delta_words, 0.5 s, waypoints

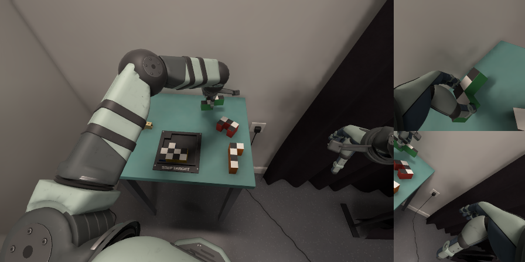R 341 385 223, 0 100 0, 41 0 91, 81, tips 13 -10 103, 18 89 104, 3 90 105, -11 90 102. L 57 534 569, 0 100 1, 8 1 -100, 46, tips 15 -9 105, 18 -69 106, 3 -68 106, -8 -34 56. Base. Head 24 53. Camera 1464, 0 80 60, 100 0 0

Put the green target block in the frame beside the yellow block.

R right 0 L left 32 up 12 near 72 cw 36 close 15t499487498i500506500m500508498r500500500 B500500500
